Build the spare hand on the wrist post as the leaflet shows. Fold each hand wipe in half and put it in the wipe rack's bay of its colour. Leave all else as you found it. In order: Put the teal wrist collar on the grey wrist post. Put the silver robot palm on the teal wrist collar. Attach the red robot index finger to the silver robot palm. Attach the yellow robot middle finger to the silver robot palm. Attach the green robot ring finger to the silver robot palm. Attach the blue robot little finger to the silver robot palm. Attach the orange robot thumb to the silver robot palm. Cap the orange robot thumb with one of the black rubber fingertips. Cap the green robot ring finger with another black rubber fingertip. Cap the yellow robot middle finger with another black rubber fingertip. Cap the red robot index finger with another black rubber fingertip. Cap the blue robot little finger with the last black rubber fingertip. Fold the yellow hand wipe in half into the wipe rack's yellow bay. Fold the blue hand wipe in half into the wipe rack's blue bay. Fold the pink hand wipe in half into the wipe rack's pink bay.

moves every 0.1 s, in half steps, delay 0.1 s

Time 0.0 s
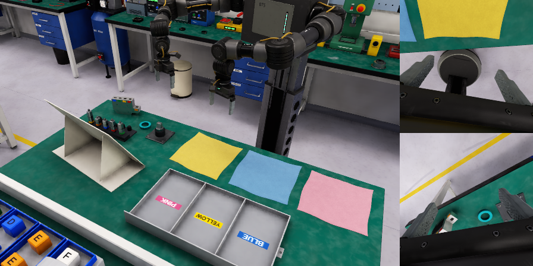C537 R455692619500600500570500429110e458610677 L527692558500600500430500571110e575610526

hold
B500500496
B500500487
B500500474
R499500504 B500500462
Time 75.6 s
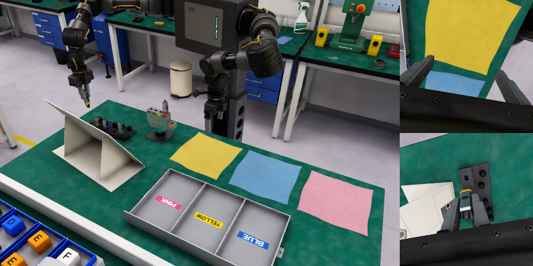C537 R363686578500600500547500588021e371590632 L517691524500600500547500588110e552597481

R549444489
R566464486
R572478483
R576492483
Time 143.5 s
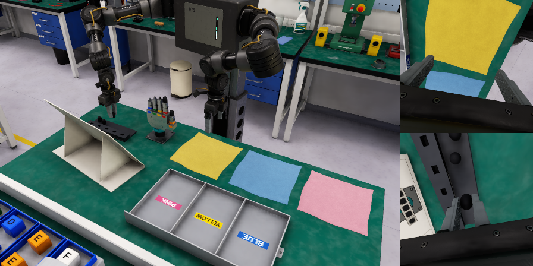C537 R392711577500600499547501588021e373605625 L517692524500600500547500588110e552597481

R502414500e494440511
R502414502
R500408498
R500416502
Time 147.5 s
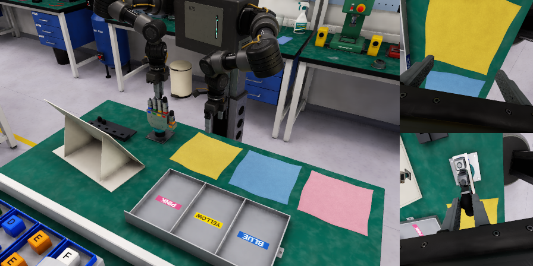C537 R455676559500600500547500588021e405582582 L517691524500600500547500588110e552597481

R500510500
R500512500
R500514502
R500516502
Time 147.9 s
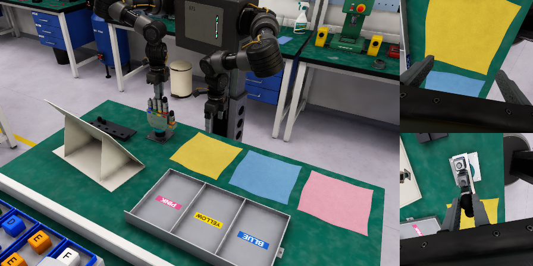C537 R455677559500600500547500588021e405583581 L517691524500600500547500588110e552597481

R500516500
R500514500
hold
hold
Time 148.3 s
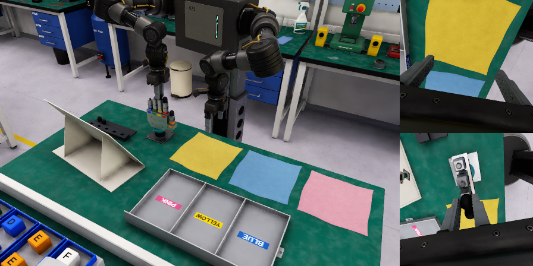C537 R455678559500600500547500588021e406583581 L517691524500600500547500588110e552597481

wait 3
R500506500
R500500500500500500515
R500500500500500500513
hold
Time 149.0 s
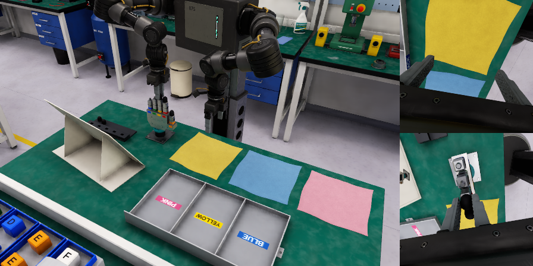C537 R455678559500600500547500588026e406583581 L517692523500600500547500588110e552597481

hold
hold
hold
hold
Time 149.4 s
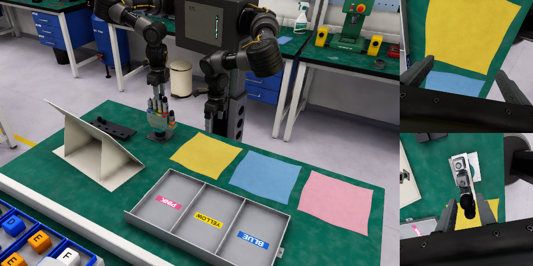C537 R455678559500600500547500588034e406583581 L517691523500600500547500588110e552597481

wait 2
R500486500
R498472500
R493456503
R482448507e489454524
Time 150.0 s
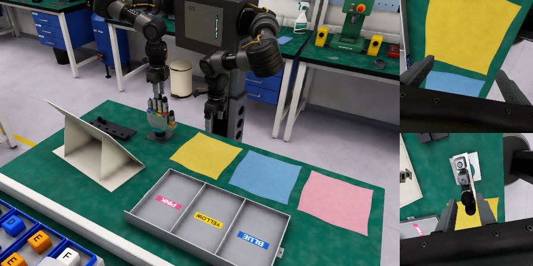C537 R455673559500600500547500588034e405579583 L517692523500600500547500588110e552597481

R459460513e470462539
R433484522e450484552
R418504528e441502558
R413516529e440512560
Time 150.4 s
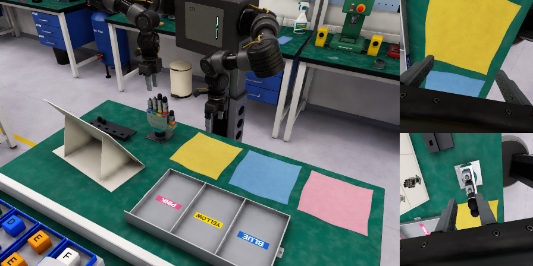C537 R443668563500600500547500588034e396575593 L517691523500600500547500588110e552597481

R415518529e444514561
R417518530e448514564
R420518528
R420518526
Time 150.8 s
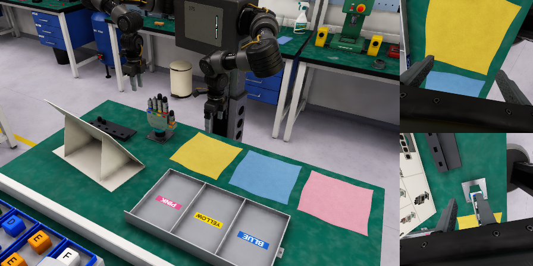C537 R425672569500600500547500588034e385578606 L517692524500600500547500588110e552597481

R416518527
R416518527500500500503
R416518527
R418518528500500500497e475508558
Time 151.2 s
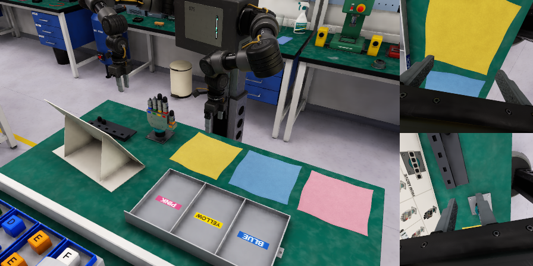C537 R407676574500600500547500588034e377582620 L517691524500600500547500588110e552597481

R420518528
R420520528500500502493
R424532527
R429544522
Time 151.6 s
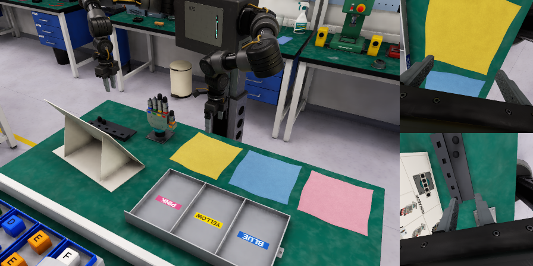C537 R391681580500600500547500588030e372584631 L517691524500600500547500588110e552597481

R444562516
R459574511500500500497
R470580509500500500507
R472582507e499544494
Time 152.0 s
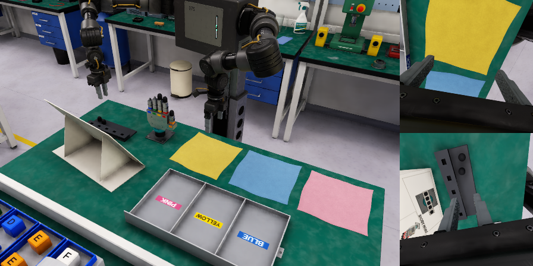C537 R381696583500600501547499588027e371594633 L517691524500600500547500588110e552597481

R476584508
R480584507
R487586504
R494586501e508570491
